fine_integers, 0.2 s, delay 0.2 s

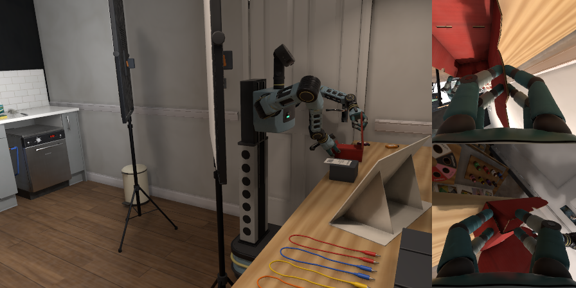R 356 49 882, 26 75 -61, -58 62 52, 34, tips 19 -25 131, 19 25 131, -19 26 131, -19 -27 131. L 455 308 967, 44 -66 -60, 90 35 27, 0, tips 19 5 130, 19 -8 131, -19 -6 130, -19 7 131. Base. Camera 742 -1769 1392, -52 82 -25, 85 53 -4
35582,4939,88210,-6287,23634,9997,3446,1898,-2518,13107,1857,2548,13085,-1857,2569,13079,-1857,-2653,13086,45454,30836,96679,13822,17608,-3458,0,1890,520,13037,1857,-823,13069,-1857,-589,13005,-1857,720,13116,0,0,0

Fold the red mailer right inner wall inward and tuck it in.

35747,5628,88156,-3768,23629,9145,3449,1894,-2514,13110,1857,2608,13082,-1857,2573,13074,-1857,-2134,13001,45422,30753,96627,13844,17606,-3448,0,1878,-913,12275,1857,1476,11771,-1857,1512,11804,-1857,-1970,11426,6,10,3
